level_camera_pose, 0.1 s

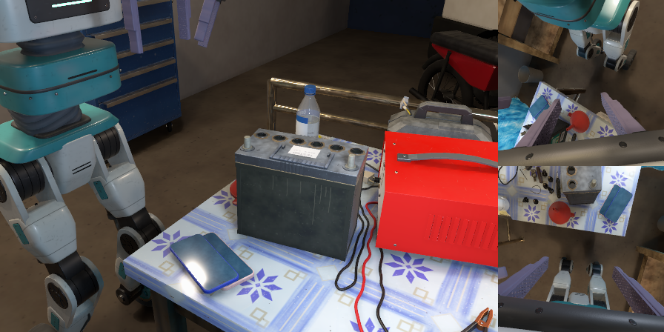R -179 205 905, 0 100 0, -56 0 -83, 128. L -120 252 1117, -30 88 -36, -2 37 93, 80. Camera 590, 0 48 87, 100 0 0
R455551476500600500444500417128 L470563529470588464498537593080

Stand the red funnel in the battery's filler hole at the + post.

L474574521469579448471545585080
